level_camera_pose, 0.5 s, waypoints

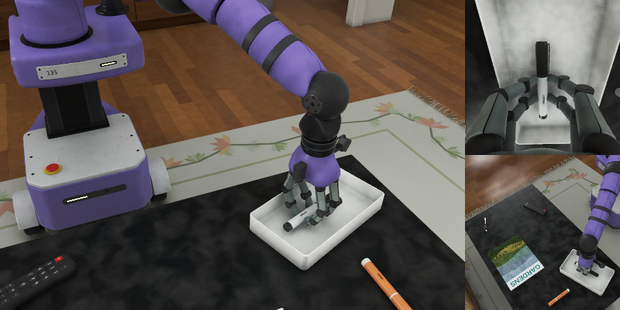R 149 605 637, 0 100 0, 67 0 -74, 11, tips 18 -13 146, 18 14 146, -18 13 146, -18 -14 146. Camera 624, 0 60 80, 100 0 0
R537651409500600500567500426011t500500500i500500500m500500500r500500500

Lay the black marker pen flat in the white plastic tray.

R538652409500600500568500426000t500506497i500491497m500492497r500508497
